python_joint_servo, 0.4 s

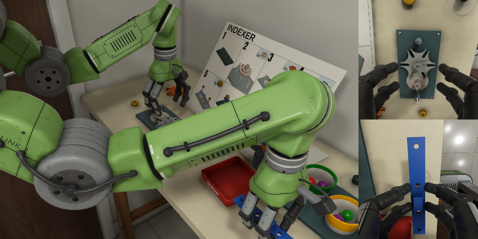R joints 28 -23 57 75 124 142 -84, 397 -369 96, 0 0 -100, -100 0 0, 18, tips 18 -17 145, 18 17 145, -18 17 145, -18 -17 145. L joints -15 6 19 89 118 150 132, 484 93 85, 0 0 -100, -100 0 0, 65, tips 18 41 147, 18 -41 147, -18 -41 147, -18 41 147. Torso joints 825. Base. Camera 66 -574 569, 47 68 -56, 82 -57 -1
right.servo_j([0.496, -0.395, 0.998, 1.316, 2.168, 2.484, -1.468])
right.gripper.move(0.018)
right.move_thumb(0.018, -0.017, 0.145)
right.move_index(0.018, 0.017, 0.145)
right.move_middle(-0.018, 0.017, 0.145)
right.move_ring(-0.018, -0.017, 0.145)
left.servo_j([-0.253, 0.103, 0.333, 1.552, 2.056, 2.624, 2.311])
left.gripper.move(0.065)
left.move_thumb(0.018, 0.041, 0.147)
left.move_index(0.018, -0.041, 0.147)
left.move_middle(-0.018, -0.041, 0.147)
left.move_ring(-0.018, 0.041, 0.147)
torso.move(0.825)
base.move(0.000, 0.000, 0.000)

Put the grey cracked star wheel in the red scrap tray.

right.servo_j([0.495, -0.403, 1.019, 1.314, 2.151, 2.506, -1.484])
right.gripper.move(0.003)
right.move_thumb(0.018, 0.001, 0.137)
right.move_index(0.018, -0.011, 0.131)
right.move_middle(-0.018, -0.011, 0.132)
right.move_ring(-0.018, 0.010, 0.131)
left.servo_j([-0.252, 0.102, 0.332, 1.553, 2.056, 2.623, 2.311])
left.gripper.move(0.066)
torso.move(0.820)
